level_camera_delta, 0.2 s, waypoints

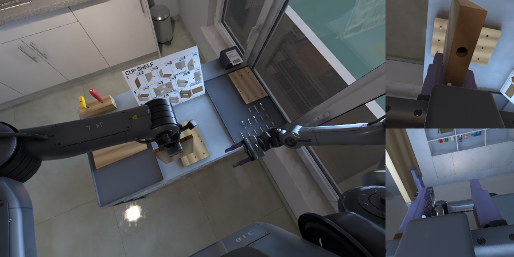R 162 682 110, -91 1 -40, 40 0 -91, 57. L -74 653 146, 1 100 0, -40 0 92, 20. Base. Camera 963, 0 94 33, 100 0 0

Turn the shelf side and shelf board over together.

R499500500 L499498500500500500480 B484457500
